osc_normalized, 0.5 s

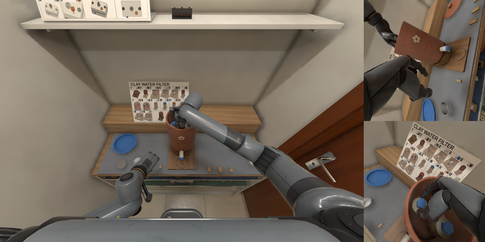R 572 39 332, -23 23 -95, 95 27 -16, 17, tips 17 23 123, 26 70 125, 6 44 75, -13 40 67. L 365 165 253, 34 30 -89, -81 58 -11, 20, tips 17 -21 124, 26 -72 125, 6 -44 74, -13 -40 66. Base. Head 0 50. Camera 127 0 875, 64 0 -77, 0 -100 0

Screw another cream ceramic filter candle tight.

[0.013, 0.005, 0.001, -0.008, -0.005, 0.387, 0.66, 0.000, 0.000, 0.000, 0.000, 0.000, 0.000, 0.000, 0.000, 0.000, 0.000, 0.000, 0.000, 0.000, 0.000, 0.000, 0.000, 0.000, 0.000, 0.58, 0.000, 0.000, 0.000, 0.000, 0.000, 0.000, 0.000, 0.000, 0.000, 0.000, 0.000, 0.000, 0.000, 0.000, 0.000, 0.000, 0.000]
